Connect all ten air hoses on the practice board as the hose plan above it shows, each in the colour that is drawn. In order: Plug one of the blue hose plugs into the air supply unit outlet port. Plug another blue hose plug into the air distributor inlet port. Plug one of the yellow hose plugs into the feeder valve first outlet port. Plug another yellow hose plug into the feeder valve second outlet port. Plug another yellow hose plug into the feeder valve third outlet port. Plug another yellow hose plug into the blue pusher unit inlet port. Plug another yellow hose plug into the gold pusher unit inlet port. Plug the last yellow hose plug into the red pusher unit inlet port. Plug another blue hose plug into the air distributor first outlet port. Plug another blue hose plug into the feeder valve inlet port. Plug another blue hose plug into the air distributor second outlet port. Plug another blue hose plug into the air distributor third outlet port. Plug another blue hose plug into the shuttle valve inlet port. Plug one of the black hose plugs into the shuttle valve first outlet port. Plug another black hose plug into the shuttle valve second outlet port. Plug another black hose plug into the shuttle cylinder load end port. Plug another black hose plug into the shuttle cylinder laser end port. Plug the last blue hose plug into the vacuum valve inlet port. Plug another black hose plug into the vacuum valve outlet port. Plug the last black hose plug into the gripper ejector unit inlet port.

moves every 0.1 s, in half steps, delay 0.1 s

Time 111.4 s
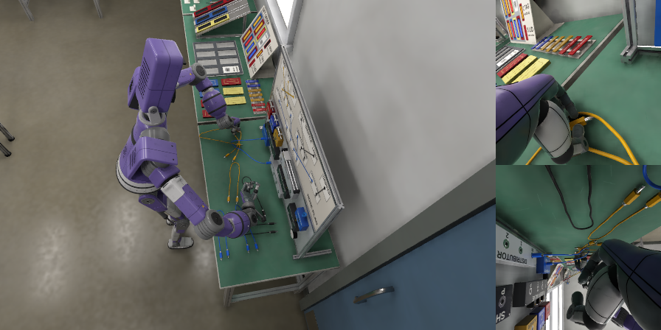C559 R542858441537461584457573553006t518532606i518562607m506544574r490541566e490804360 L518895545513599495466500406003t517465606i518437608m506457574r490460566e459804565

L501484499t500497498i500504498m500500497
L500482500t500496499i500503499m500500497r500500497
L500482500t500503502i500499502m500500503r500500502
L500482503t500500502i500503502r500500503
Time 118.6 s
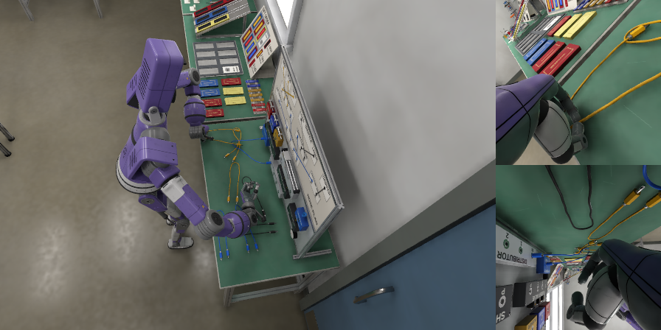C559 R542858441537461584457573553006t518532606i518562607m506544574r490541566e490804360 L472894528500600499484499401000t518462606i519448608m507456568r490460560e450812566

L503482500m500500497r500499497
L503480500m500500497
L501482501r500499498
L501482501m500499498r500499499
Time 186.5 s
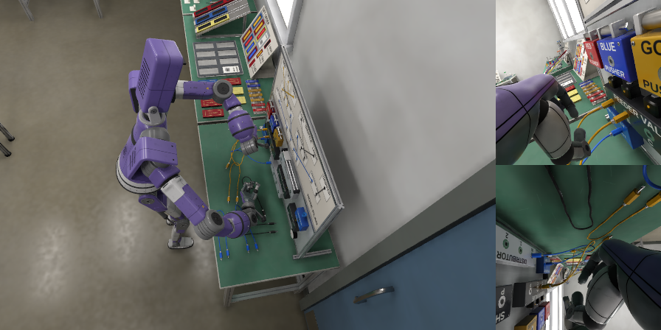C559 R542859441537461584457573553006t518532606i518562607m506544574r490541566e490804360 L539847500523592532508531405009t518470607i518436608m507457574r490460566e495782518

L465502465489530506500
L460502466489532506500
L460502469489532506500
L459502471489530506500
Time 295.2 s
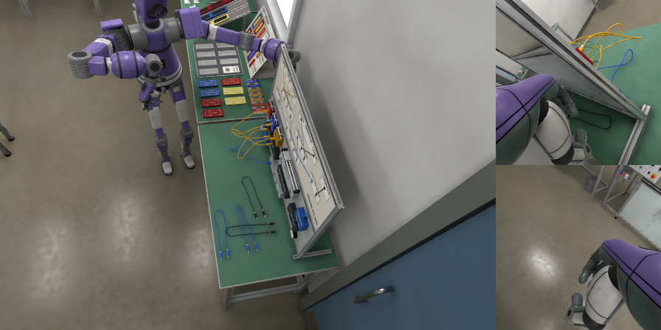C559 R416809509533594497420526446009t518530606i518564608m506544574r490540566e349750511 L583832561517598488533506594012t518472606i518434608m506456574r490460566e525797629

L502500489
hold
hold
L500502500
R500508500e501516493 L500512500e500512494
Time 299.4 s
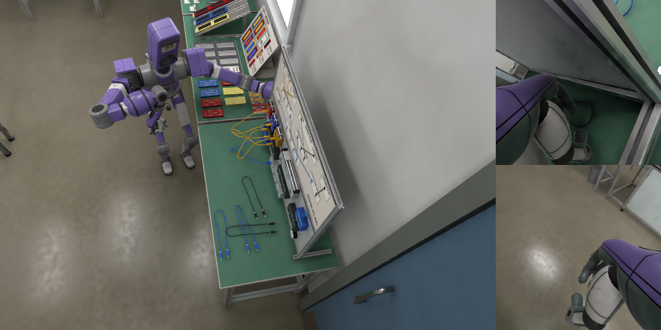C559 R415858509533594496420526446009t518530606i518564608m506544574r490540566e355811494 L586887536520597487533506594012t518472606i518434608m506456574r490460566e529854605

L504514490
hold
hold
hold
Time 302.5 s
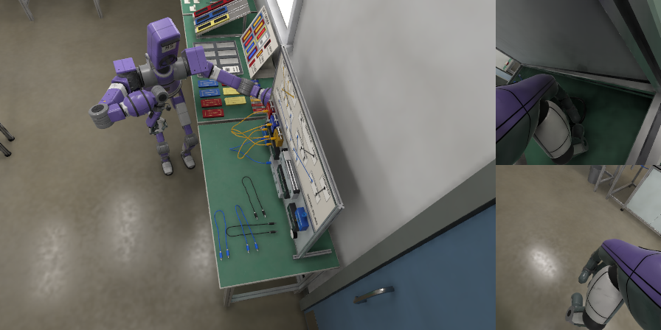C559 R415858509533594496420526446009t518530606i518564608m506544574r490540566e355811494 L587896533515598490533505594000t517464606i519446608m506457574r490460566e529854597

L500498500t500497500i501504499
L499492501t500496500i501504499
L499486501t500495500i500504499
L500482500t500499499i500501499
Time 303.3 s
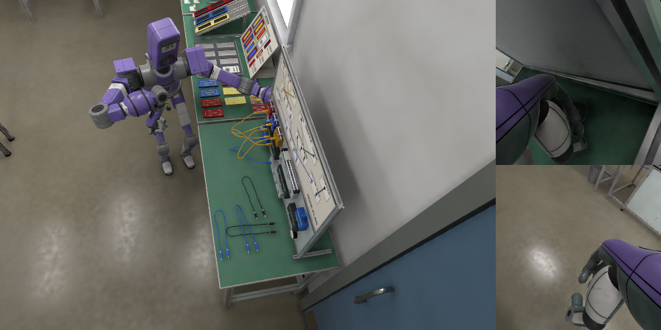C559 R416858509533594496420526446009t518530606i518564608m506544574r490540566e355811494 L586891533515598490533505594000t517462607i519449608m506456572r490460565e529852598

Lm500500497r500500497
Lm500500497r500500497
Lm500500497r500500497
L500494503m500500497r500499497
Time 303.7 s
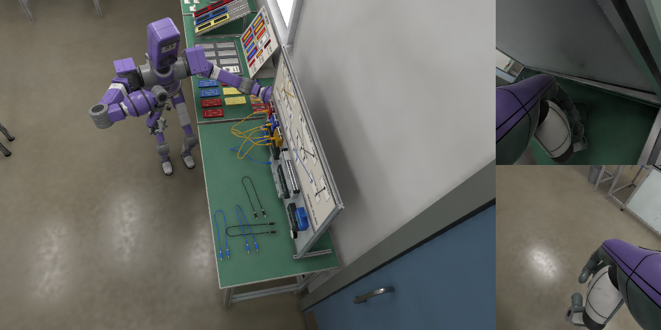C559 R416858509533594496420526446009t518530606i518564608m506544574r490540566e355811494 L586890533515598490533505594000t517462607i519449608m507456569r490460561e529852598

L499478510m500500497r500499497
L499460521500500497500m500500497
L499440531498500496500m500500497r500499498
L498428544498500496500m500499498
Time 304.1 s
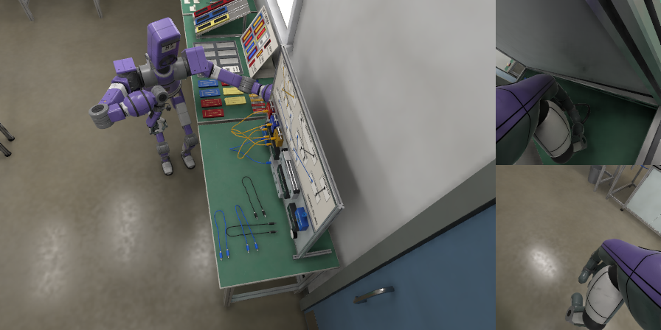C559 R416858509533594496420526446009t518530606i518564608m506544574r490540566e355811494 L586884536516598490533504594000t517462607i519449608m507456565r490459557e530851603

L497430554r500499499
L495436558m500499499r500498499
L493442561
L491448560
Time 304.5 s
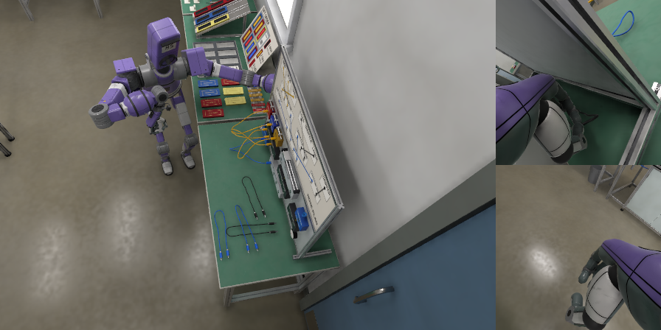C559 R416858509533594496420526446009t518530606i518564608m506544574r490540566e355811494 L586869548518598489533505594000t517462607i519449608m507455563r490457556e531846614

L491464543
L494478524500500500500
L498492509
L500498503
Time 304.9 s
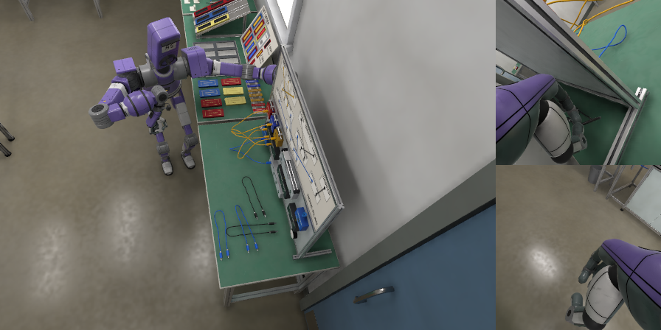C559 R415858510533594496420526446009t518530606i518564608m506544574r490540566e355811494 L584862555518598489533505594000t517462607i519449608m507455563r490456555e531844620

hold
hold
R500498500
R500492500e499494501 L496494499e499494504
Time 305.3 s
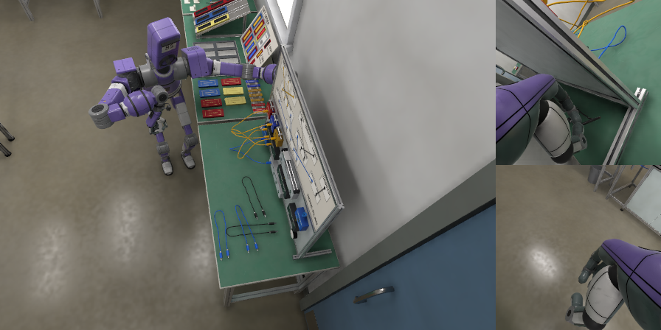C559 R415858509533594496420526446009t518530606i518564608m506544574r490540566e355811494 L584862556518598489533505594000t517462607i519449608m507455563r490456555e531844620

R500482500e499482501 L496482499e499486504
R499472501e499472504 L497470500e499476499
R499462501e497464506 L500460500497500500500e498466496
R500454500e497456506 L500452500e498458496
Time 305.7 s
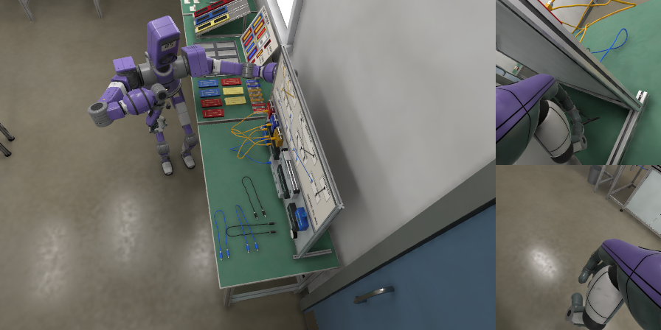C559 R415853510533594496420526446009t518530606i518564608m506544574r490540566e355806494 L583857556518598489533505594000t517462607i519449608m507455563r490456555e531839620

R501444499e496450507 L500444500e500450494
R500448500499500499500e496454507 L500448500e500452494
R500450500e496454507 L500450500e498454496
R500454500e496456507 L500454500e497456497
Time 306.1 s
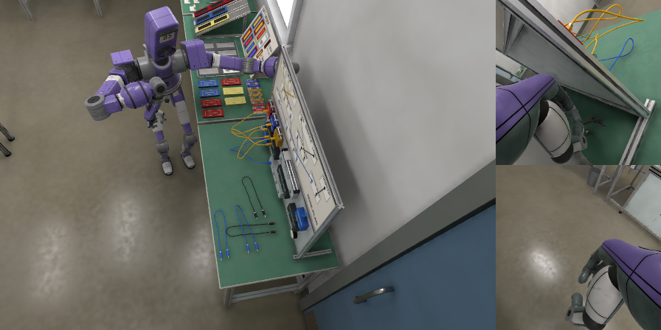C559 R415841510533594496420526445009t518530606i518564608m506544574r490540566e354795496 L583845556518598488533506594000t517462607i519449608m507455563r490456555e531829619

R500454500e498456509 L500454500e499454499
R500460500e498460509 L500458500e499458499
R500462500e496464507 L500462500499500499500e497464497
R500458500e498460509 L500458500e497460497
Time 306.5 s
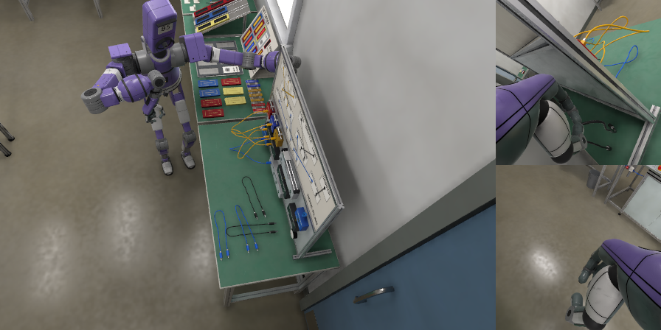C559 R415832510533594496420526445009t518530606i518564608m506544574r490540566e354788497 L583836556518598488533506594000t517462607i519449608m507455563r490456555e531821618

R499456501e496458510 L500456500e497454497
R499458501e496460510 L500456500e496454496
R500458500499500499500e495462512 L499458501e496454496
R500460500e495462514 L499458501e494452497
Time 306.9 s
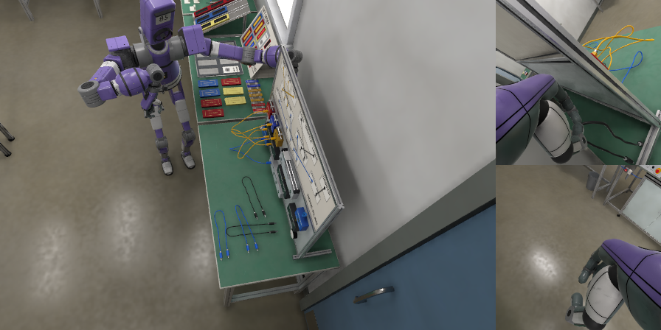C559 R415823510533594496420526445009t518530606i518564608m506544574r490540566e353779500 L583827556519597487533506594000t517462607i519449608m507455563r490456555e530812618

R500456500e494458516 L500456500e494448497
R499462501e495464517 L500462500e493452496
R500464500e494466519 L500464500e493452493
R500464500500500500500e494466521 L500464500e490450493
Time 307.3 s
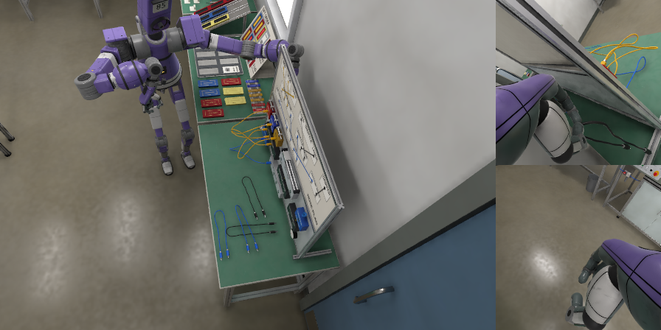C559 R415814510534594495420526445009t518530606i518564608m506544574r490540566e351771503 L583818556518597487533506594000t517462607i519449608m507455563r490456555e529802617

R500474500501500501500e492472523 L500474500e488452492
R501490499e495482520 L499492499503500500500e490464491
R501502499501500501500 L500502497504500501500
L501508499
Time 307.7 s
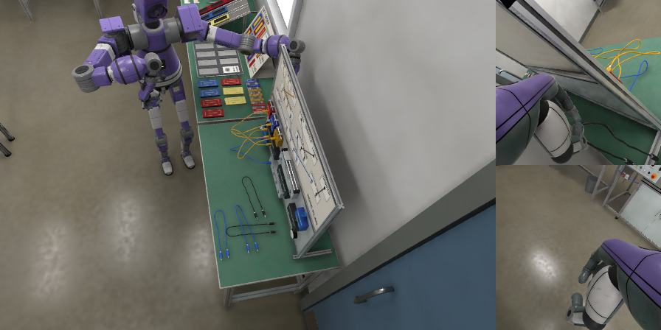C559 R416808510533594496420526446009t518530606i518564608m506544574r490540566e350765508 L583812556518598488533505594000t517462607i519449608m507455563r490456555e526791615

L501500499
R500492500
R500496500500500500500
hold
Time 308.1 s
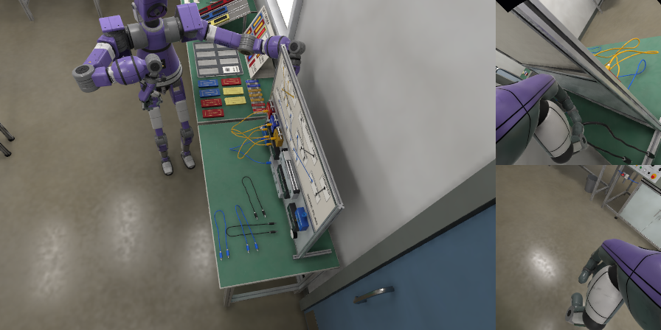C559 R416809510533594496420526446009t518530606i518564608m506544574r490540566e350765508 L583813556518598489533505594000t517462607i519449608m507455563r490456555e526791614

R500498500
hold
hold
hold
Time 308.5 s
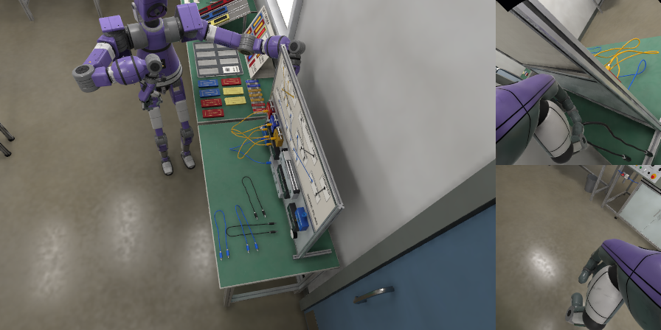C559 R416809509533595497420526446009t518530606i518564608m506544574r490540566e350765508 L583813556518598489533505594000t517462607i519449608m507455563r490456555e526791615

hold
hold
hold
hold
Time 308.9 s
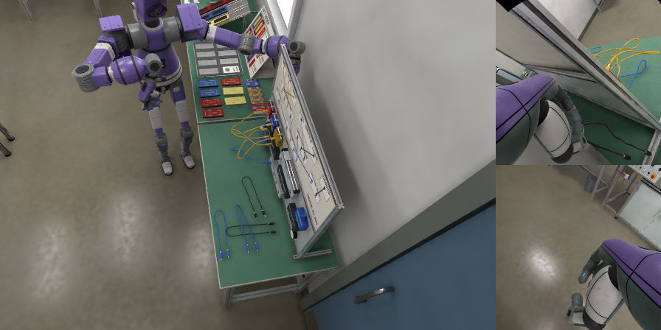C559 R416809510533594497420526446009t518530606i518564608m506544574r490540566e350765508 L583813556518598489533505594000t517462607i519449608m507455563r490456555e526791615

hold
hold
hold
hold
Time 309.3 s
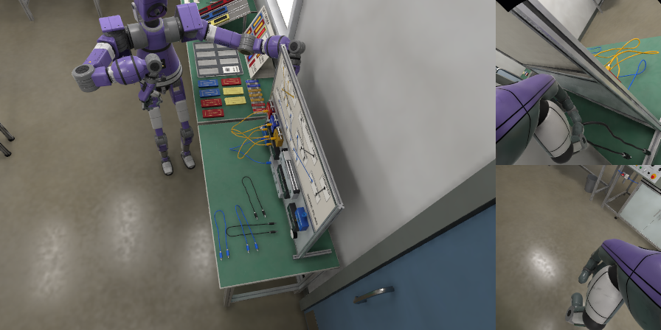C559 R416809510533594497420526446009t518530606i518564608m506544574r490540566e350765508 L583813556518598489533505594000t517462607i519449608m507455563r490456555e526791615

R501500501501500499500
R506506508505502494500
R512512516514504488500
R521520527520508481500
R531522537529512475500
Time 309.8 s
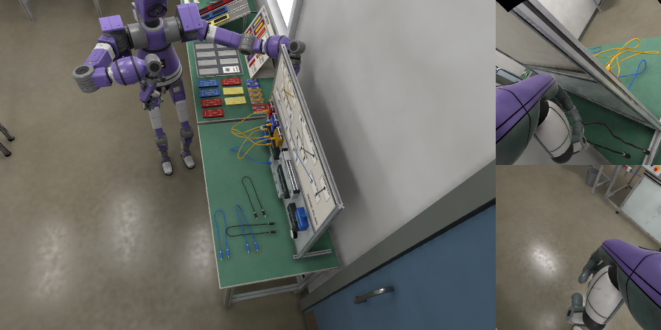C559 R418811512539592502421534450009t518530606i518564608m506544574r490540566e349768507 L583813556518598489533505594000t517462607i519449608m507455563r490456555e526791615

R537522548537516469500
R543520556544522464500
R547512565554528462500
R553500570565536459500
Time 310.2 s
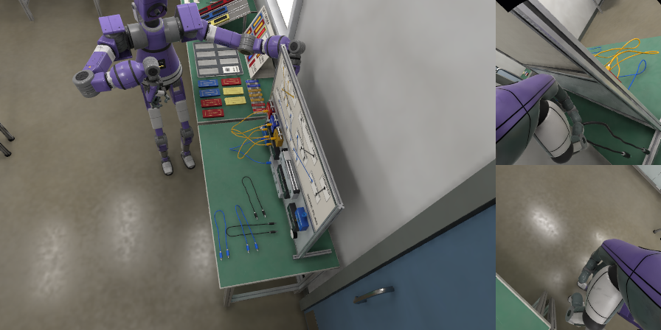C559 R428815524561577520427564476009t518530606i518564608m506544574r490540566e347778508 L583813556518598489533505594000t517462607i519449608m507455563r490456555e526791615

R554482566570542459500
R555466559579548458500
R553448546589554459500
R546432526596556463500
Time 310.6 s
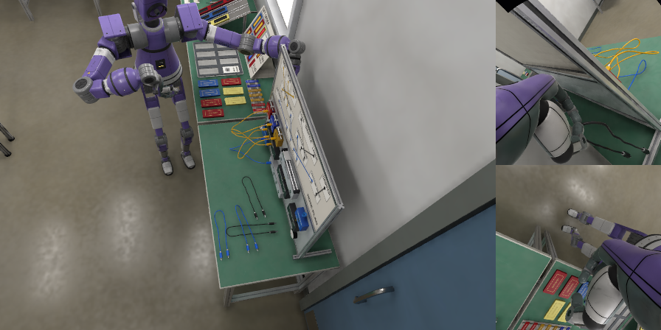C559 R439810537585545528448580530009t518530606i518564608m506544574r490540566e342787509 L583813556518598489533505594000t517462607i519449608m507455563r490456555e526791615

R538420500603560467500e462568530
R527414471611562471500
R514418440615562475500e456562542
R498426411619562476500
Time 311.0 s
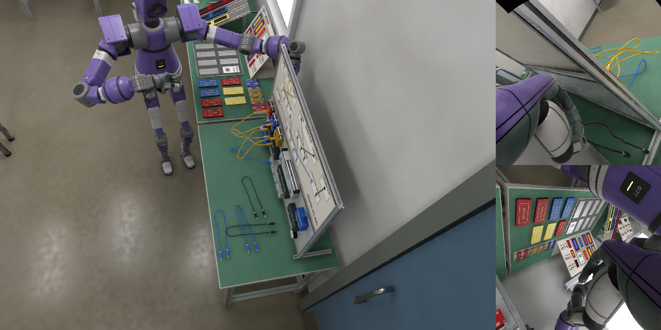C559 R448790535600507500498528596009t518530606i518564608m506544574r490540566e332803517 L583813556518598489533505594000t517462607i519449608m507455563r490456555e526791615

R480442386622560476500
R463466369621558475500e454552553
R447488356618558475500
R432512356614556474500
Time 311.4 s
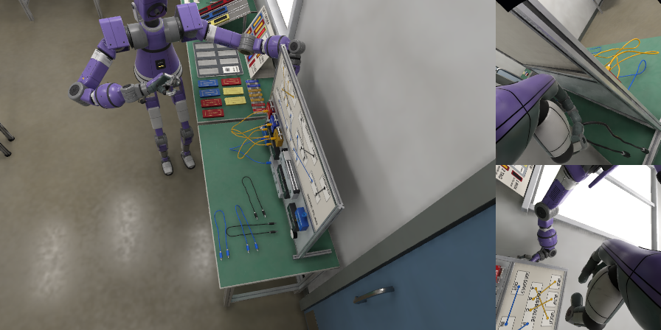C559 R443780509592510462536441572009t518530606i518564608m506544574r490540566e322812528 L583813556518598489533505594000t517462607i519449608m507455563r490456555e526791615

R418532362608554474500
R408552375599550475500
R402566388591550475500e465516547
R401576407582550475500
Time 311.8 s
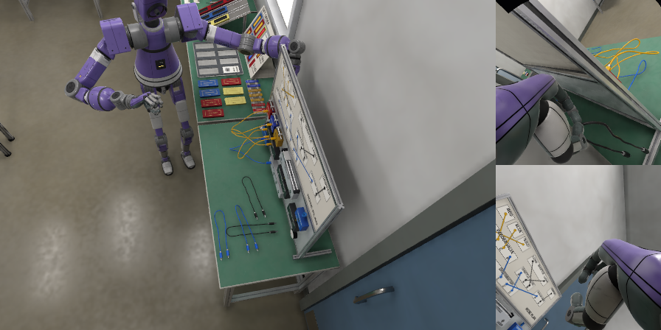C559 R424789479577533446535407493009t518530606i518564608m506544574r490540566e313816538 L583813556518598489533505594000t517462607i519449608m507455563r490456555e526791615

R402576424575548477500
R407576442566544479500
R415570457556540483500e477496528
R425564469546536485500
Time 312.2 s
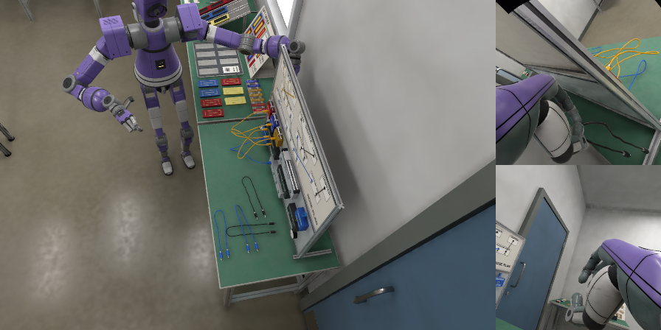C559 R403806464566552445508423437009t518530606i518564608m506544574r490540566e307817546 L583813556518598489533505594000t517462607i519449608m507455563r490456555e526791615

R440550480535528489500e484494518
R451544488528522493500
R466528493520516496500
R481516497510510498500
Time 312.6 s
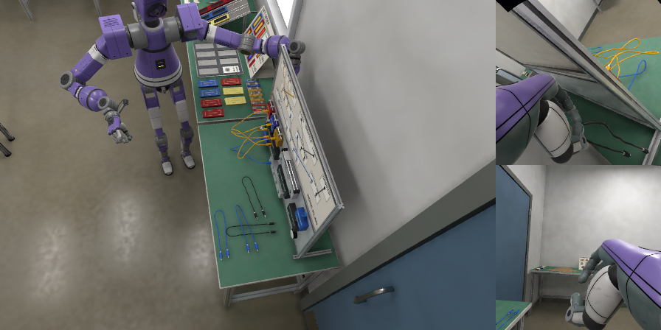C559 R391816460561559447491439421009t518530606i518564608m506544574r490540566e305816548 L583813556518598489533505594000t517462607i519449608m507455563r490456555e526791615

R494504500503504500500
R500500500
hold
hold
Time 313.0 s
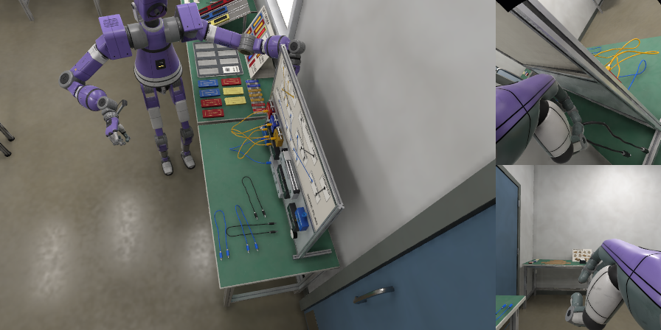C559 R389818460559561447487443419009t518530606i518564608m506544574r490540566e304816549 L583813556518598489533505594000t517462607i519449608m507455563r490456555e526791615

L495498520
L489496544
L483494571500500503500
L477492587
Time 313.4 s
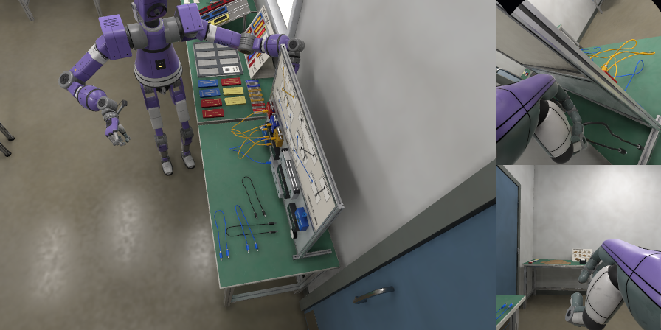C559 R389818459559562447487443419009t518530606i518564608m506544574r490540566e304816549 L582813562518598489533505594000t517462607i519449608m507455563r490456555e526794624

L467492584500502506500
L452492573e482532564
L432494554500500506500e474546555
L417498535502500507500e471544555
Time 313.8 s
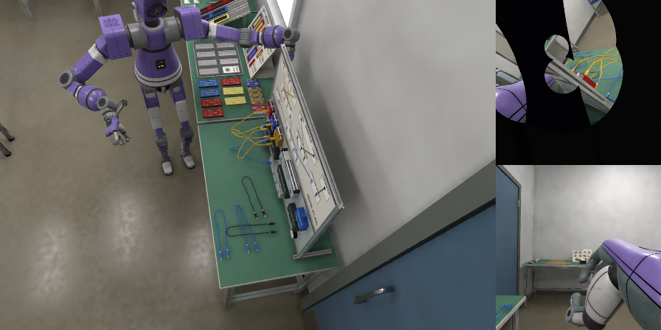C559 R389818460559561447487443419009t518530606i518564608m506544574r490540566e304816549 L575811577516598488533506594000t517462607i519449608m507455563r490456555e523799636

L409498522500498508500e471534558
L403498511500498508500e470534548
L404496496499496507500
L403500482499494507500e476528527
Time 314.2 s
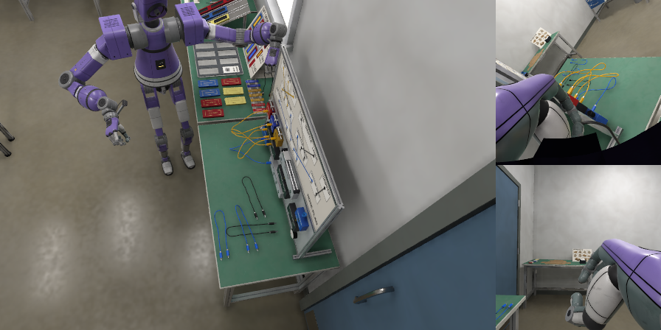C559 R389818460559561447487443419009t518530606i518564608m506544574r490540566e304816549 L555810583512599489532507595000t517462607i519449608m507455563r490456555e516807648

L403504473498494509500
L400506470498494509500
L404502466498492509500
L412502463498492509500e490512502
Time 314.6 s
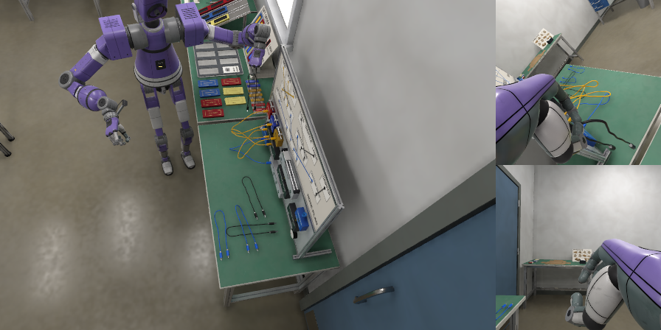C559 R389818460559561447487443419009t518530606i518564608m506544574r490540566e304816549 L531810577509599488526509596000t517462607i519449608m507455563r490456555e511815651

L414502451498492509500
L417502443496490507500
L422504440496490507500e513498477
L424508438496492507500
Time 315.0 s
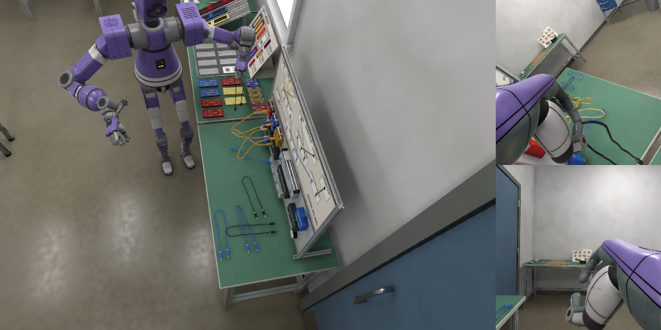C559 R389818459559562447487443419009t518530606i518564608m506544574r490540566e304816549 L515811568505599487520511597000t517462607i519449608m507455563r490456555e511814651

L427508438496492507500
L425506437495490506500e530468465
L425504434495490506500e533462452
L432502432495492506500e530468435
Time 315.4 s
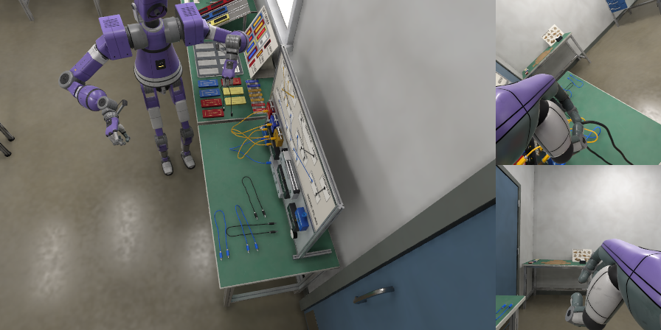C559 R389818460559562447487443419009t518530606i518564608m506544574r490540566e304816549 L498813554502599486512514598000t517462607i519449608m507455563r490456555e517809644

L450502424493490505500e516498412
L469506412494488503500
L482504402493486502500
L490504396492486500500
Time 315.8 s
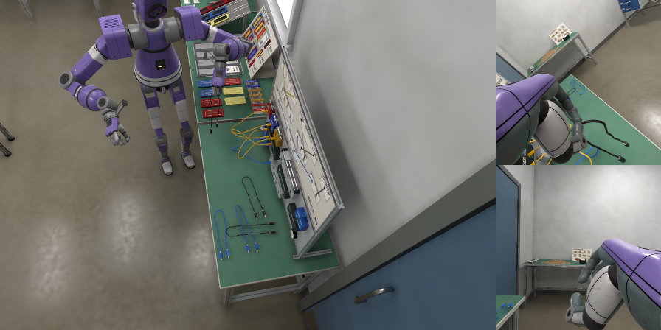C559 R389818459559562447487443419009t518530606i518564608m506544574r490540566e304816549 L487814535500599483503517599000t517462607i519449608m507455563r490456555e520810620

L494508394493486499500
L500510397493488499500
L503508397493488499500
L507506398493488499500
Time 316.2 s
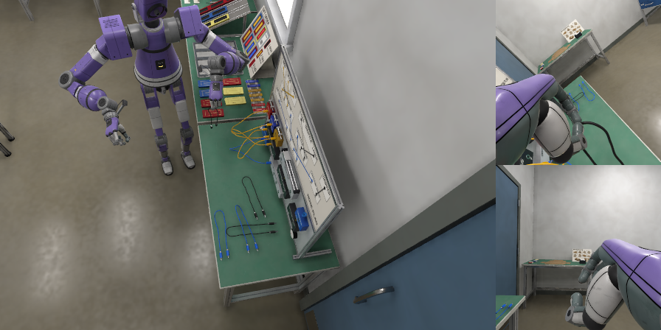C559 R389818459559562447487443419009t518530606i518564608m506544574r490540566e304816549 L486816516502598480495520598000t517462607i519449608m507455563r490456555e515814604

L513508400493492499500
L518514400494494497500
L520516401494494497500
L520516404493494499500
